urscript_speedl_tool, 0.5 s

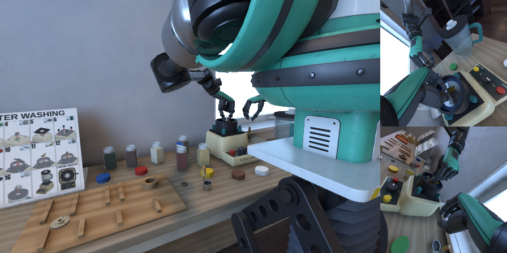R 305 193 941, -26 96 2, -96 -26 6, 10, tips 15 35 124, 21 59 125, 4 60 125, -12 60 122, -27 62 109. L 167 177 867, 0 100 0, -95 0 -32, 2, tips 16 -35 124, 16 -59 124, 7 -45 63, -10 -43 56, -21 -42 51. Base. Camera 343, -1 24 97, 100 3 0

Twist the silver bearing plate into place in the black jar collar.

speedl(in_tool([0.000, 0.000, 0.000, 0.00, 0.00, 0.00]), a=5) # right
rq_move(229) # right
set_thumb([0.000, 0.000, 0.000]) # right
set_index([0.000, 0.000, 0.000]) # right
set_middle([0.000, 0.000, 0.000]) # right
set_ring([0.000, 0.000, 0.000]) # right
set_little([0.000, 0.000, 0.000]) # right
speedl(in_tool([-0.002, 0.000, -0.006, 0.01, 0.00, -0.01]), a=5) # left
rq_move(230) # left
set_thumb([0.006, 0.042, 0.012]) # left
set_index([-0.005, -0.038, 0.012]) # left
set_middle([0.000, 0.000, 0.002]) # left
set_ring([0.000, 0.000, 0.000]) # left
set_little([0.000, 0.000, 0.000]) # left
set_base([0.000, 0.000, 0.000])
